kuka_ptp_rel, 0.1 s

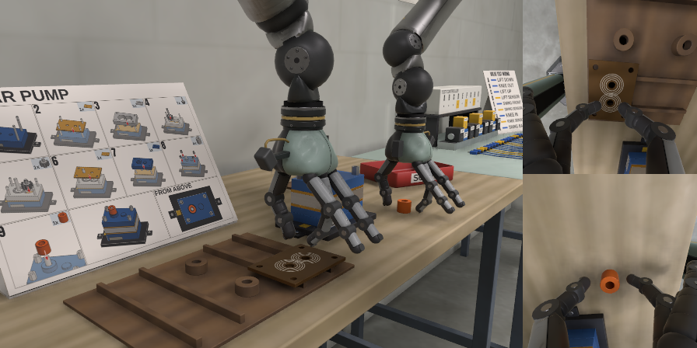R joints 78 32 -126 110 -52 -24 -16, 366 -162 22, 0 0 -100, -100 1 0, 53, tips 0 -38 145, 23 103 129, 0 32 147, -23 100 131. L joints 80 47 -122 121 -58 -26 -22, 343 229 66, 0 1 -100, 100 -1 0, 23, tips 0 21 145, 23 -103 129, 0 -20 146, -23 -103 129. Torso joints 926. Base. Camera -32 738 287, 65 -73 -21, -75 -66 -1

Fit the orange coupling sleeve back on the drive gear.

R: GRIP(47.2)
R: SET_thumb({thumb_x 0.0, thumb_y 1.3, thumb_z 0.0})
L: GRIP(23.2)
